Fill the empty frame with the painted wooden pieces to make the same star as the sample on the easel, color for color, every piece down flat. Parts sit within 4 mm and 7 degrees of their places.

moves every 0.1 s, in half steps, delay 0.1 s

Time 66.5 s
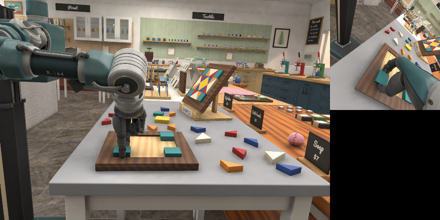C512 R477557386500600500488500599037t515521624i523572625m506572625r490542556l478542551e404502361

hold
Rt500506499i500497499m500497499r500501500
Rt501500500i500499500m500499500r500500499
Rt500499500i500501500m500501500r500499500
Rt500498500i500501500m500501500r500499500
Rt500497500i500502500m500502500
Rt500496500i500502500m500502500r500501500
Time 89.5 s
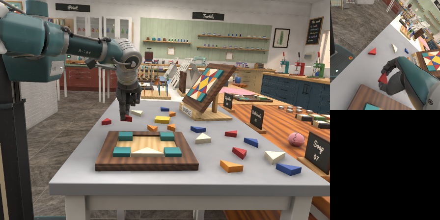C512 R471549431500600500515500599025t515527624i524566625m506568625r490542557l478542551e405491361

R536498399498580499500
R538496400500580500500
R538496400500580500500
R538498400497578500500
R538500407498574499500
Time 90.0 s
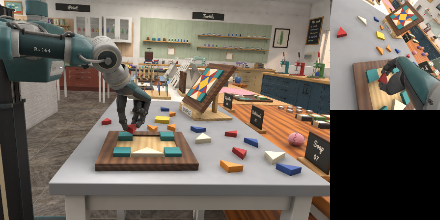C512 R480549406499600501572500569025t515527624i524566625m506568625r490543556l478542551e388494358

R530506428498558499500
R519512455498538499500
R511510481498518499500
hold
R498498503
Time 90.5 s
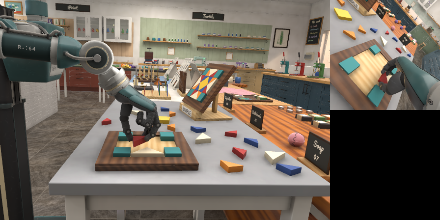C512 R486551392500600501593500538025t515527624i524566625m506568625r490543556l478542551e387494358

hold
hold
hold
R498508503500508500500
R498516503500514500500
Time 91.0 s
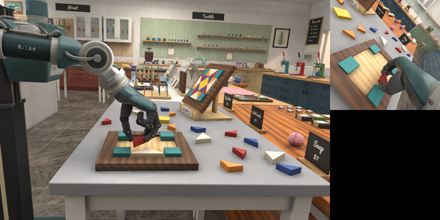C512 R486551392500600500593500536025t515527624i524566625m506568625r490543556l478542551e386494358

R498518503500512500500
R498516503
R497510498
R495504494t501508498m500495498
R494502491
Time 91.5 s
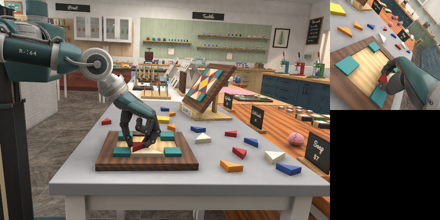C512 R486555392500600501595500531025t515527624i524566625m506568625r490543556l478542551e386494358

R495502494
hold
Re497508500
hold
Rt499506499i499496500
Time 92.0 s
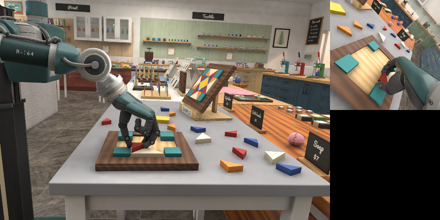C512 R486555391500600501595500531024t516528624i524566625m506568625r490543556l478542551e386495358

Rt499504499i499497500m500496499
Rt500502500i500499500m500499500
R497500500t500499500i500501499m500501500
Ri500502500
Rt500498500i500502500m500502500
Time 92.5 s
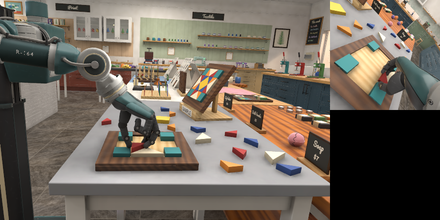C512 R485555390500600501595500531026t516527624i524567625m506569625r490543556l478542551e385495358

Rt500497500i500503500m500503500
Rt500493500i500507500m500506500r500499501l500499501
Rt499488500i499511500m501510500r501497503
Rt499487500i499508500m501510500r500498506l501498505
Rt498489500m501509500r500499504l501499503
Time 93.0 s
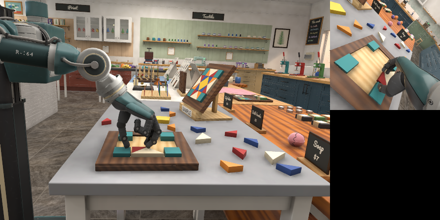C512 R485555390500600501595500531046t516517624i524578625m506578625r490540559l478540553e385495358

Rt499493500r500500503l501499506
Rt499500501m500504501r500500502
R500498503t500504500m500502501r500500502l500499504
R509482511500506500500t500505500m500500501r500500502l500500502
R524466524500512500500m499499501r500500502
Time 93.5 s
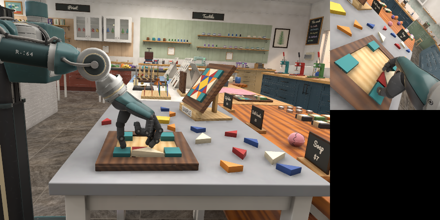C512 R487553391500600501596500529051t515515624i523578625m507583625r490540564l478539559e386495358

R556468549500524500500m499496500r500500502
R586484569500536500500m500496500r500500502e609480515
R603494579497542500500
R607496582498544499500
R603498584498544499500
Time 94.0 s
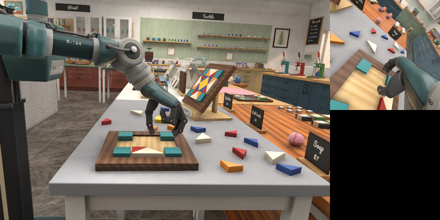C512 R511550409499600501600501496048t515515624i523578625m507579626r490540566l478539559e413491363

R598498583498544499500
R598502583498544499500
R595510581500542497500
R575526564500534497500
R546536542500522500500
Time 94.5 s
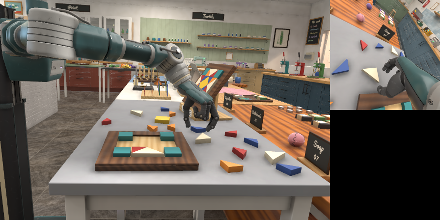C512 R534553428500600500593500462048t515515624i523578625m507579626r490540566l478539559e444493383

R519528518500510500500
Re515462520
hold
R498498503498500499500
hold
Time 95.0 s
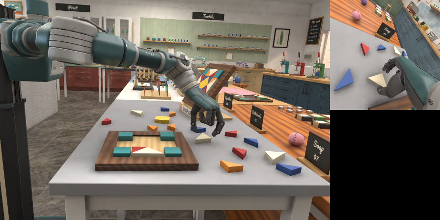C512 R536556429500600500592500460048t515515624i523578625m507579626r490540566l478539559e448494387

hold
R497512500
R497524500
R499528502
R499520502
